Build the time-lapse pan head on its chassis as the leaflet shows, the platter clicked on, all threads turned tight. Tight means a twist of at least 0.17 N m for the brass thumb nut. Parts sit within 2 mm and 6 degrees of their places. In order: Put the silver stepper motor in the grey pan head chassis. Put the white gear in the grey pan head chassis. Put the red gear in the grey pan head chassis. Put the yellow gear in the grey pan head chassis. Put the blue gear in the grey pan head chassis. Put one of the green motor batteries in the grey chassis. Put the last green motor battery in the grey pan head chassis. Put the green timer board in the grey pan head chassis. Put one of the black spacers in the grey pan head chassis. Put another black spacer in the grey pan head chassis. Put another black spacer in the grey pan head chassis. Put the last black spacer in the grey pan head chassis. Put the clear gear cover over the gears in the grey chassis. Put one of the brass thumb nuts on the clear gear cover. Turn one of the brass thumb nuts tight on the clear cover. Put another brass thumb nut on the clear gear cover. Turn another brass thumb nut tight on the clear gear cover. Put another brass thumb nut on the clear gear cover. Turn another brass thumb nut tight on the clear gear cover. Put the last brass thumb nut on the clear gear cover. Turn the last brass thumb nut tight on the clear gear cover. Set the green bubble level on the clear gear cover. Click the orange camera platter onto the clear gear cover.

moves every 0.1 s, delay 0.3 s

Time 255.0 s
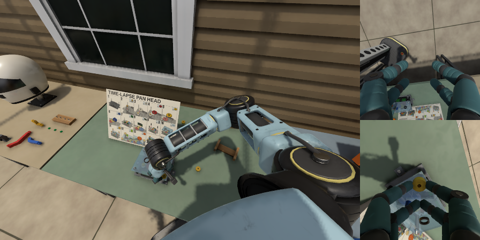C548 R478646302492599509428500431018t519482631i519516630m481506626r481494626e551577327 L374576211500600500410500543040t519528631i519472631m481472631r481527631e405553149 E470548

R498500498500472500500t500499500i500501500m500501500r500499500
R497500495500453500500t500497500i500503500m500503500r500497500
R497500493500438500500t500496500i500503500m500504500r500496500e497485505
R499500490500430500500i500502500e496483505
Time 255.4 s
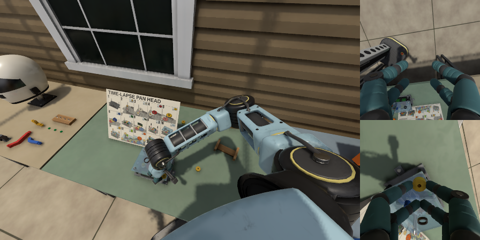C548 R477646302491599508437500422020t519481631i519517631m481507627r481493627e551576328 L374576211500600500410500543040t519528631i519472631m481472631r481527631e405553149 E470548

R501500489499427500500t500499500e496484505
R504499489499426500500t500501500e495485504
R505499490499425500500t500501500i500501500m500506502r500494502e494486504
R507499492499425501500m500507502r500493502e494484504
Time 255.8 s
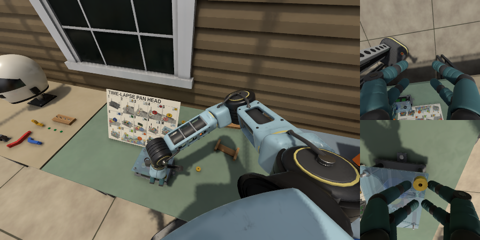C548 R477647298489599498518500402027t519478631i519520631m481511627r481490627e550572329 L374576211500600500410500543040t519528631i519472631m481472631r481527631e406553149 E470548

R508500493499426500500i500501500m500506502r500494502
R510500495499426500500t500499500m500505502r500495502
R511499496500426500500
R512499499499426500500m500503501r500497501
